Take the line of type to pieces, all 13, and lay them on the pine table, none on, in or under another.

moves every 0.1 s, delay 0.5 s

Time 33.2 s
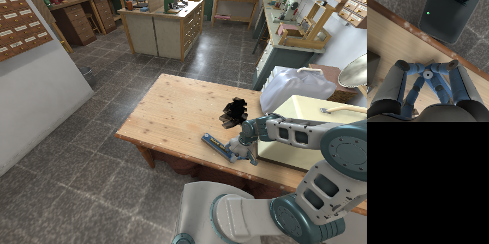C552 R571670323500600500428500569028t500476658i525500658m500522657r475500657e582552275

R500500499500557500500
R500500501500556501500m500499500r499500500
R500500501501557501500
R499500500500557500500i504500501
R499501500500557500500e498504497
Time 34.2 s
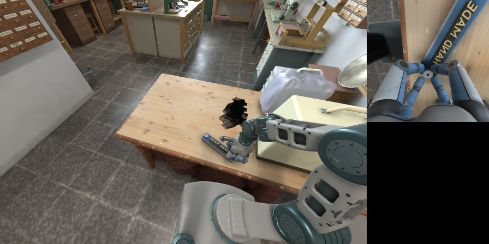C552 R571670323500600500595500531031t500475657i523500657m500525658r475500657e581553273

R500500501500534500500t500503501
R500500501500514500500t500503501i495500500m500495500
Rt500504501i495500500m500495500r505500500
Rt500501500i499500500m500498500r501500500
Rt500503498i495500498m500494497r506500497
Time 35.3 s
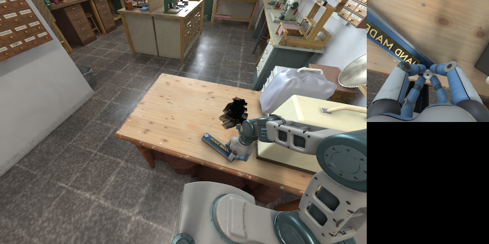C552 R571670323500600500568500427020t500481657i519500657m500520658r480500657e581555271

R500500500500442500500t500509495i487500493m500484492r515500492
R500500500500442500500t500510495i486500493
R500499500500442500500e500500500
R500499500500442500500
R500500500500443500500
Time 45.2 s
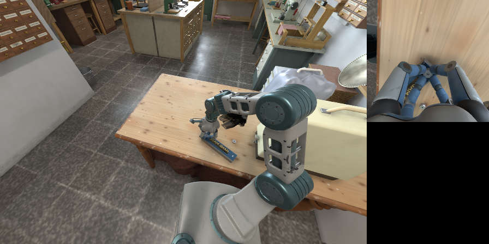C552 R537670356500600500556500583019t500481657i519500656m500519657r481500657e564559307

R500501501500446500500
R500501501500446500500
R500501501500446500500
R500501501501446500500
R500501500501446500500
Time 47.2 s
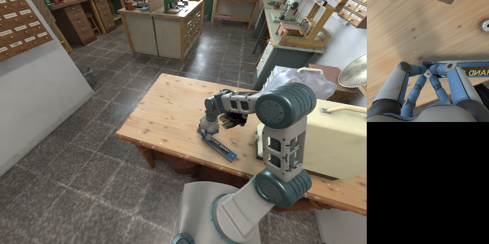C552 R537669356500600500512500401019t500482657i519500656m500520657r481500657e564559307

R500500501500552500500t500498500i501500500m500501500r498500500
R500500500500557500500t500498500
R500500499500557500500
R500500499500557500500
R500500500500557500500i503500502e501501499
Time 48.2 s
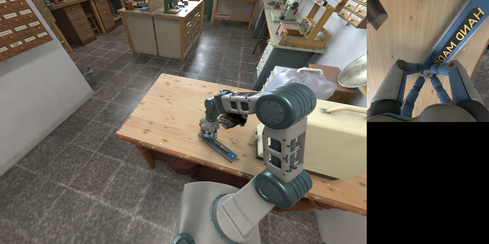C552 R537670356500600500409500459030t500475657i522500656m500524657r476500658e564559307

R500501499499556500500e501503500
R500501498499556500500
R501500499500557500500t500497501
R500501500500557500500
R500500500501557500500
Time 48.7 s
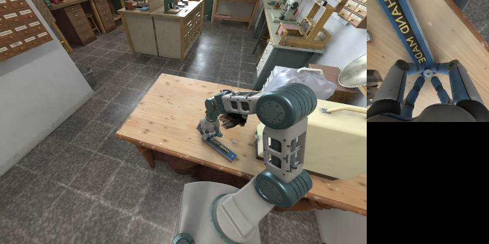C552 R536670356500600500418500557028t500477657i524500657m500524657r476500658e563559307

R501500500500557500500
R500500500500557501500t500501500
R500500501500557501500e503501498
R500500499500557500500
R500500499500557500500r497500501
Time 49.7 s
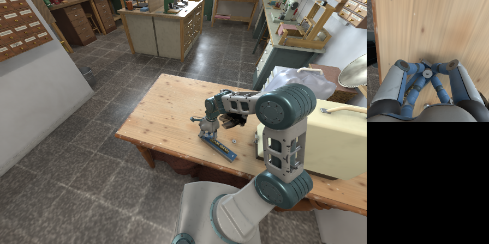C552 R537670356500600500589500545030t500475658i524500657m500524657r477500657e564559307

R501500500500523500500r505500500
R500500500t500505500i496500500m500496500r505500500
Rt500501500i495500500m500501500r501500500
hold
Rt500504498i496500498m500494497r506500497
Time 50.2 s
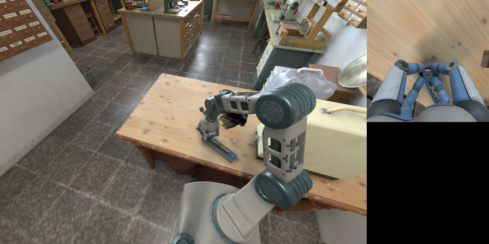C552 R537670356500600500588500452027t500476658i524500657m500522657r475500658e564559307

Rt500507497i493500496m500489496r511500495
R500500500500496500500
R500500500500477500500m500491496
R500500500500456500500m500491496r509500496
R500500499500444500500t500506497i493500497r510500496
R501500499500442500500t500507497i492500496m500490495r511500495
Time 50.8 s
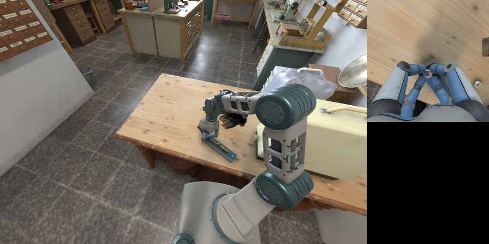C552 R537670356500600500585500447021t500480657i519500657m500520657r479500657e564559307

R501500499500442500500t500508497i490500496m500488495r512500495
R501500499500443500500t500508496i490500495
R501500500500442500500
R501500500500442500500e502504499
R501500500500442500500
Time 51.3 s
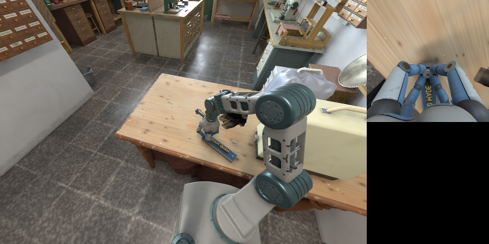C552 R537670356500600500598500518020t500481657i519500657m500520657r480500657e564559307

R501500500500443500500
R501500500500443500500
R501500500500442500500
R501500500500442499500
R501500500500442499500
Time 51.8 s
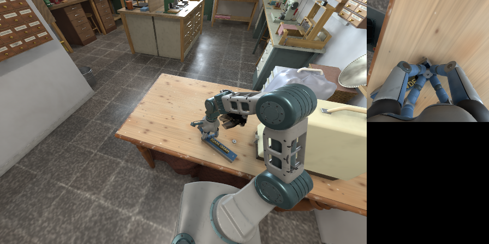C552 R537670356500600500534500594020t500481657i519500657m500519657r480500657e564559306

R501500500500443500500
R501500500500443500500
R501500500500442499500e500503500
R500501500500442499500
R501500500500442500500
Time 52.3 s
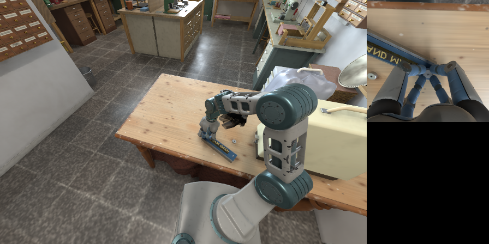C552 R537670356500600500435500576020t500481657i519500657m500520657r480500657e564559307

R501500500500442500500
R500501500500442500500
R500501500500443499500
R500500500500443499500t500507497m500487493r512500494
R500500500500442500500e501502499
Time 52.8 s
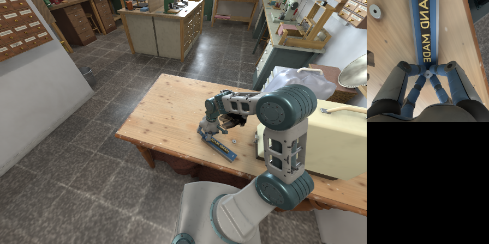C552 R537670356500600500402500482020t500481657i519500657m500520658r480500657e564559307

R501501500500442500500
R501501500501446500500t500505498i492500497m500490496r509500496
R500501500500466500500t500502499i498500499m500497499r503500499
Rt500499500i501500500m500501500r499500500
R500501500500502500500t500497500i503500500m500503500r497500500
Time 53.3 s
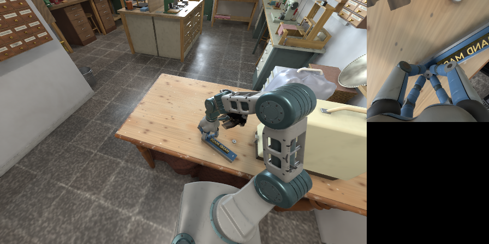C552 R537670356500600499466500406019t500481657i519500657m500520657r480500657e564559307

R500500500500510500500t500497500i504500500m500504500r497500500
R500500500500528500500
R500500500501546500500i502500500r498500500
R500500500501555500500t500499500
R500500500500557500500t500499500i501500501e501501499
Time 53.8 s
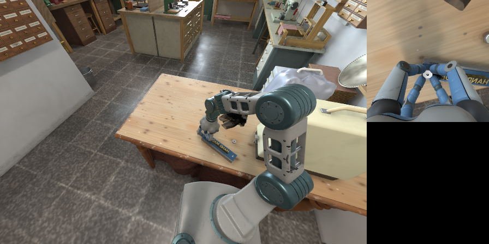C552 R537670356500600500515500401023t500479657i520500657m500521657r478500658e564559307

R500500499499557500500t500499500i502500501
R500500499500557500500t500499500
R500500499500557500500i504500502
R500501500500557500500i504500502
R500500501500557501500i503500501e502503500
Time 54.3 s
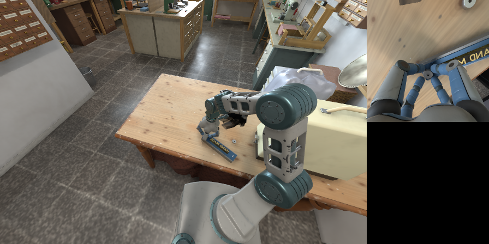C552 R537670356500600500441500419029t500477657i522500656m500524657r475500658e564559307

R500500501500557500500i501500500
R500500500500557500500
R499500500500557500500
R500501498500557500500t500498501i499500500
R501501498500557500500
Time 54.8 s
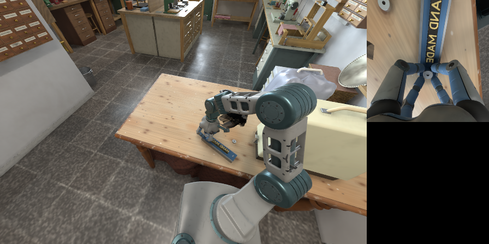C552 R537670356500600500400500509030t500476657i525500658m500524657r475500658e564559306

R501501499500557501500t500496502
R500500500500557501500e503501498
R500500500500557500500
R500500500500557500500t500500499
R500500500500556500500
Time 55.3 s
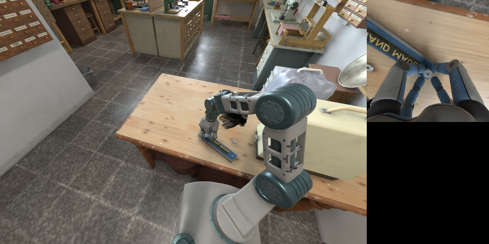C552 R537670356501600500457500590028t500477657i525500658m500524657r475500658e563559307

R501500499500556500500
R501501498500557500500t500501500
R500501500500557500500r495500502e502502498
R500500500500557500500r494500502
R500500500501557500500
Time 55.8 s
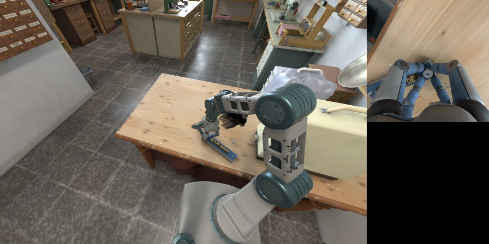C552 R537670356500600500555500583031t500475657i524500658m500524657r478500657e564559307

R500500500501557500500r499500500
R500500500500553500500t500504500i494500500m500495500r506500500
R500500500500534501500
R500500499500514500500t500504501i494500500m500496501r506500500
Rt500505500i496500499m500496500r506500499
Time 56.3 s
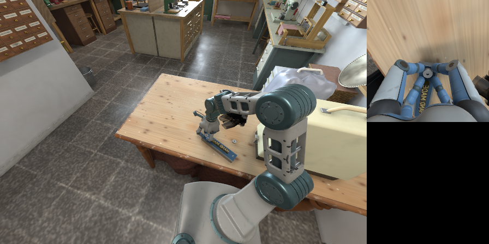C552 R537670356500600500600500495030t500476657i524500658m500524657r474500658e564559307

Rt500502499i496500498m500497499r504500498
Rt500505497i491500496m500493496r508500496
Rt500507495i487500493m500488493r512500493
Ri487500493r512500494
R500500500500487500500
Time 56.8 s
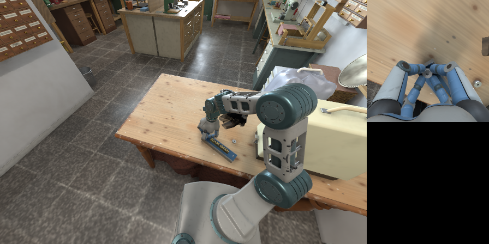C552 R537670356500600500584500446022t500479658i520500658m500520658r479500658e564559307

R500500500500465500500t500507497m500490495
R500499500500449500500i488500494
R500499500500443500500
R500499500500442500500e502502498
R500499500500442500500
R500500500500442500500
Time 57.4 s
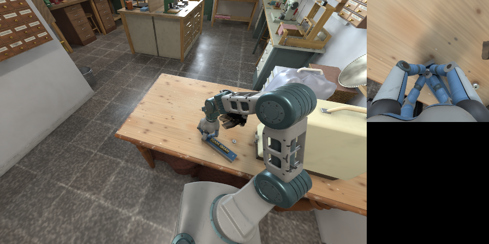C552 R537670356500600500594500467019t500480656i519500657m500518657r481500657e564559307

R500500500499442500500
R500499499500443500500
R500500499500443500500
R500500499500442500500
R500500499499442500500e501502500
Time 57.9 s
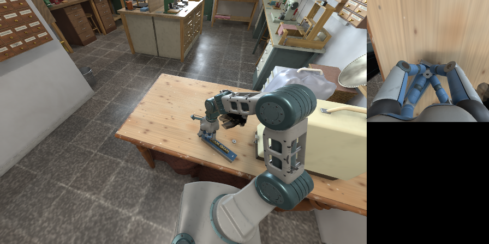C552 R537670356500600500576500565019t500480657i519500657m500518657r481500657e564559307

R500500499500442500500
R501500500500442500500
R501500500500442499500
R501500500500443499500
R501500500500443500500
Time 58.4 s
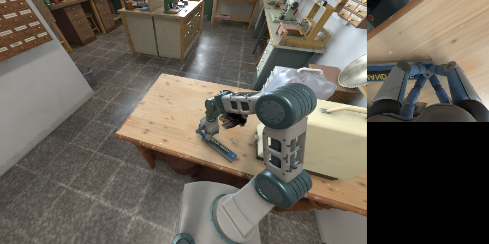C552 R537670356500600500483500598019t500480656i519500657m500519657r481500657e564559307

R501500500500442500500
R501500500500442500500
R501500500500442500500
R501500500500443500500e502503498
R500500500501443500500
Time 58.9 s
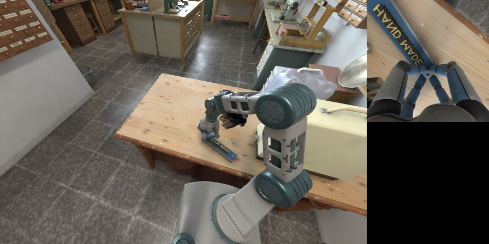C552 R537670356500600500406500534019t500480656i519500657m500519657r481500657e564559307

R500500500501442500500m501489494
R500500501500442500500
R500500501500442500500
R500500500501442500500m501489495
R500500500501455500500t500503499i494500498m501494498r506500498
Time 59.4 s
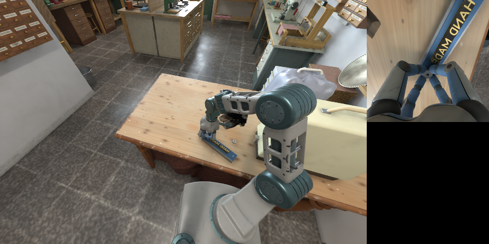C552 R537670356500600500423500436019t500480656i519500657m500519657r480500657e564559307

R500500500500478500500t500501500i501500500m500500501r501500500
R500500501500496500500t500498500i502500500m500502500r498500500
R500500500500505500500t500497500i503500500m500503500r497500500
R500500500500519500500m500502499
R500500500500538500500e501502499
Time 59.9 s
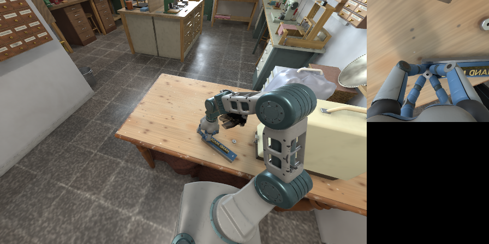C552 R537670356500600500511500401020t500480657i519500657m500519657r480500657e564559307

R500500500500551500500i503500500m500502500r498500500
R500500500500556500500
R500500500500557500500
R500501500500557500500t500499500
R500500499500557500500i503500501m500501500e501502499
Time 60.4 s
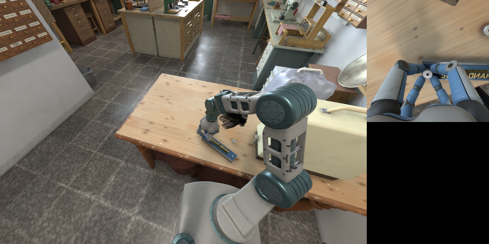C552 R537670356500600500488500401026t500477657i522500657m500522657r477500658e564559307

R500500500500557500500i504500501
R501500500500557500500
R500500500500557500500i501500500
R500500500500557501500
R500500500500557501500m500501501
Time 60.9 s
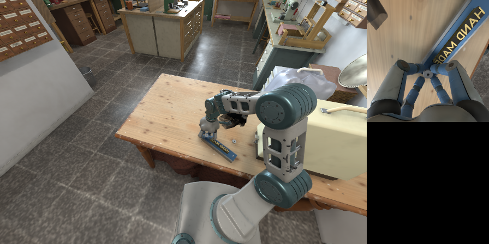C552 R537670356500600500409500459028t500476657i523500657m500523657r476500658e564559306

R500500500499557500500t500499501
R500501499499557500500e501503500
R500501499500557500500t500497502
R501500499500557500500t500497501
R500500501500557500500t500497501
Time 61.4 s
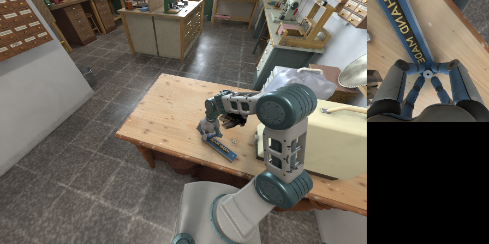C552 R537670356500600501418499557028t500477656i525500657m500524657r476500658e564559307

R500500501500557500500t500499500
R500500500501557500500t500501500
R500500500501556500500
R500500499500556500500r498500500e502502498
R501500499500557501500r497500501
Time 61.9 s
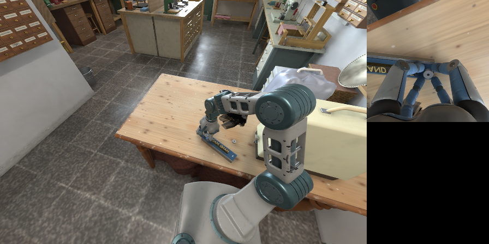C552 R537670356500600500507500600032t500474658i525500657m500525658r476500658e564559307

R501500499500557501500r496500501
R500500500500557500500
R499500501500557500500
R500500500500557500500r500500501
R500500500500545500500t500506500i495500500m500494500r505500500
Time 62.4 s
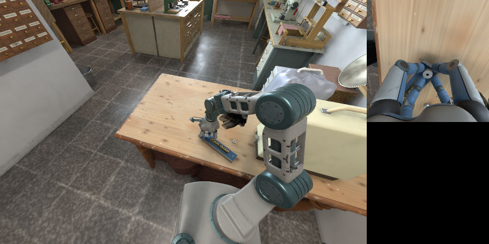C552 R537670356500600500589500545031t500475658i525500657m500525658r478500656e564559307

R500500499500523500500
Rt500506499m500496500r506500499
Rt500501499i495500500m500500499r506500500
Rt500503499i499500500m500497499r502500500
R500500500500500500500t500506497i495500497m500493497r505500497
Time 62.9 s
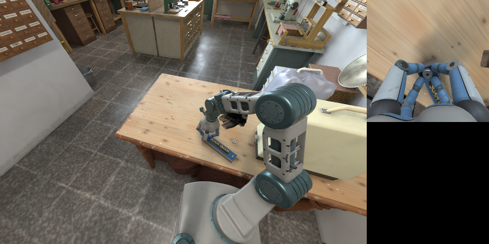C552 R537670356500600500587500452027t500476658i525500657m500522657r475500658e564559307

Rt500509496i490500495m500488495r510500495
R500500500500496500500t500510496i488500494m500486494r512500494
R500500500500477500500
R500500500500456500500e502503498
R500500500500445500500
R500500500500442500500
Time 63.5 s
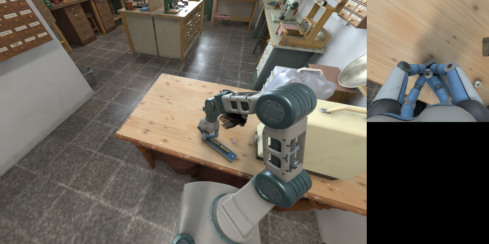C552 R537670356500600500585500447021t500480658i520500657m500520657r480500658e564559307

R500500500500442500500
R500500500500442500500
R500500500500442500500
R500500500500442500500
R500500500500442500500
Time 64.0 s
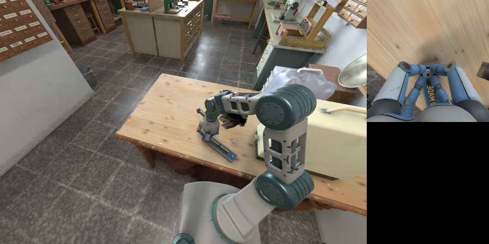C552 R537670356500600500600500507019t500481658i520500657m500519657r481500657e564559307

R500500500500442500500
R500500500500443500500e502503498
R500500500500443500500
R500500500500442500500
R500500500500442500500
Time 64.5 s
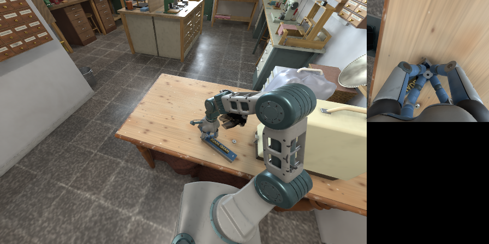C552 R537670356500600500544500590019t500481658i519500657m500519657r481500657e564559307

R500500500500442500500
R500500500500442500500
R500500500500442499500
R500500500500442499500
R500500500500443500500
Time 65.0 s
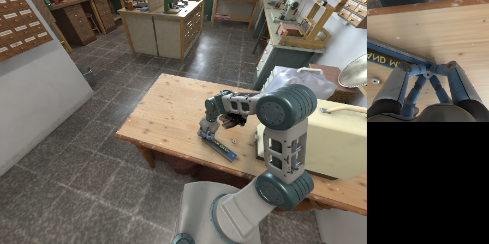C552 R537670356500600500444500583019t500481658i519500657m500519657r481500657e564559306

R500500500500443500500e501502499
R500500500500442500500
R500500500500442500500
R500500500500442500500
R500500500501442500500
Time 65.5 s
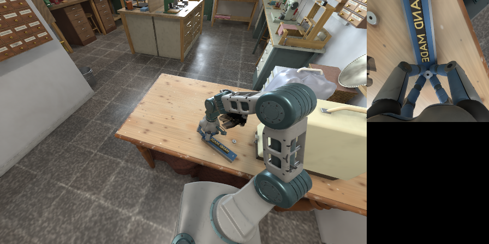C552 R537670356500600500400500493019t500481658i519500657m500519658r481500657e564559307

R500500500501442500500
R500500500500446500500t500506497i492500496m500490495r508500496
R500501500500466500500t500502499i497500499m500497499r503500499
R500501500500488500500t500499500i501500500m500501500r499500500e502503498
R500500500500502500500t500497500i503500500m500503500r497500500
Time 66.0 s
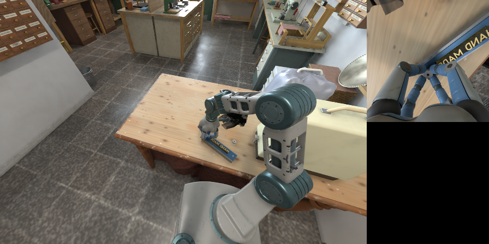C552 R537670356500600500456500410019t500481658i519500657m500519658r481500657e564559307

R500500500500511500500t500495500i505500500m500505500r495500500
R500500500500529500500
R500500500500546500500t500497500i502500500r498500500
R500500500500555500500m500501500
R500500500500557500500
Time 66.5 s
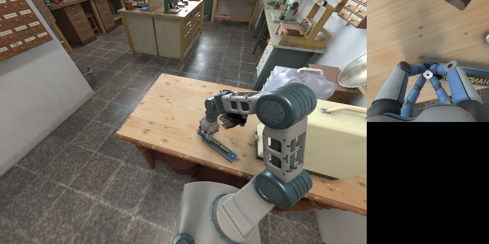C552 R537670356500600500516500401022t500480658i521500657m500521658r479500658e564559306

R501500499500557500500
R501501499500557500500i502500501
R500501500500557500500i503500502e501502499
R500500500500557500500i504500502
R500500500500557500500i502500501
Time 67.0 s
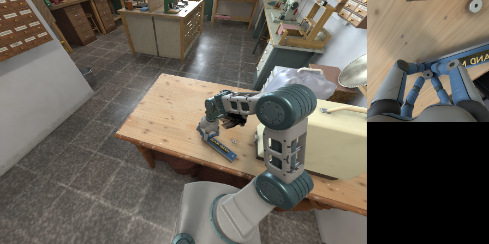C552 R537670356500600500450500414031t500475658i523500657m500525658r476500657e564559307

R500500500500557501500
R500500500500557501500
R500500500500556500500
R500501498499556500500e500503501
R501501499499557500500
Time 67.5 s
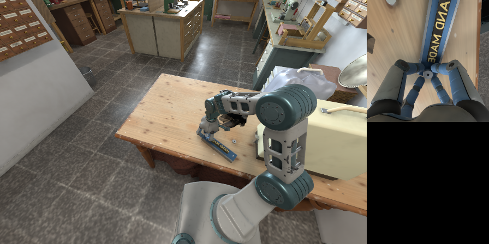C552 R537670356500600500400500499031t500475658i525500658m500525658r476500657e564559307

R501501499500557501500t500497501
R500501500500557500500t500497501
R500500500500557500500
R500500500500557500500
R500500500501557500500t500501500e501501498
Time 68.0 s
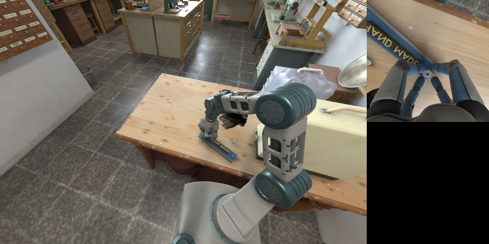C552 R537670356500600500447500585029t500477657i525500658m500525658r476500657e564559307

R500500499500557500500
R501500499500557500500r497500501
R500501500500557500500
R500500500500557500500r495500502
R500500500501557500500
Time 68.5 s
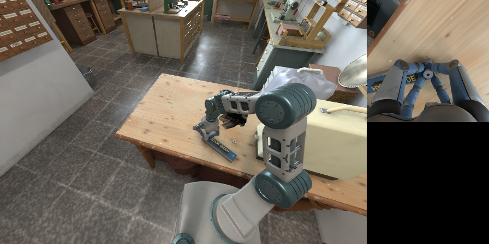C552 R537670356500600500546500589031t500474658i525500658m500525658r477500657e564559307

R500500500501557500500r499500500e501502498
R500500500500553500500t500506500i494500500m500495500r506500500
R500500500500534501500
R500501500500513500500t500506500m500496501r506500500
R500500500t500502499m500499499
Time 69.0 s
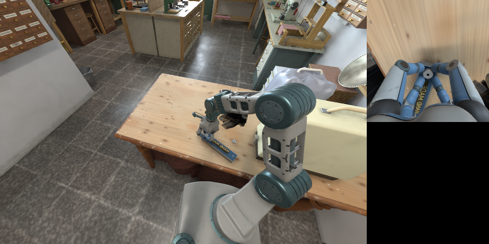C552 R537670356500600500600500505030t500476658i525500658m500525658r475500658e563559307

R500500500500500500500t500504497i495500497m500494497r505500497
Rt500507496i490500495m500490495r510500495
Rt500509496i487500494m500487494r512500494
hold
R500500500500488500500t500510495i485500492m500484492r515500492
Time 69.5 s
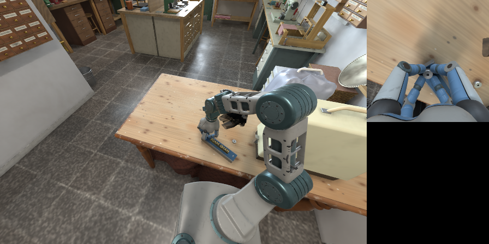C552 R537670356500600500585500447022t500480658i521500658m500521658r479500658e564559307

R500500499500465500500t500511495i485500492r516500492
R500499499500448500500m500483492
R501499499500443500500i485500492
R501499499500443500500
R500499499500442500500
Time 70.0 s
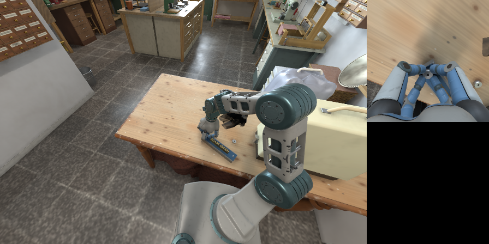C552 R537670356500600500585500448020t500481657i519500657m500520657r480500657e564559307

R500500499500442500500e501502499
R500500500500442500500
R500499500500442500500
R500500500500442500500
R500500500500442500500
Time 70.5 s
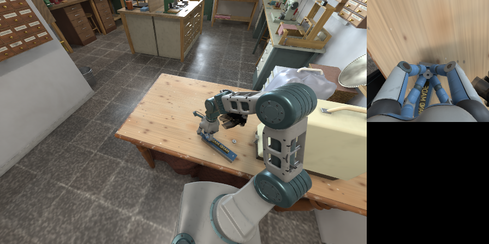C552 R537670356500600500593500537019t500481657i519500657m500519657r481500657e564558307

R500499500500443499500
R500500500500443499500
R500500500500442500500e502503499
R500500500500442500500
R500500500500442500500
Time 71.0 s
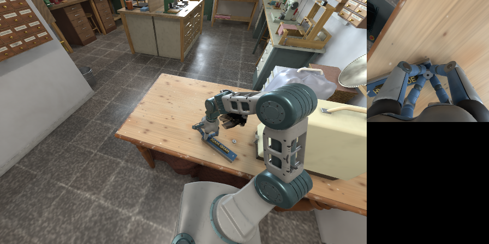C552 R537670356499600500514500599019t500481657i519500657m500519657r481500657e564559307

R500500500500442500500
R500500500500442500500
R500500500500442500500
R500500500500442499500t500510495m500483490
R500500499500443499500
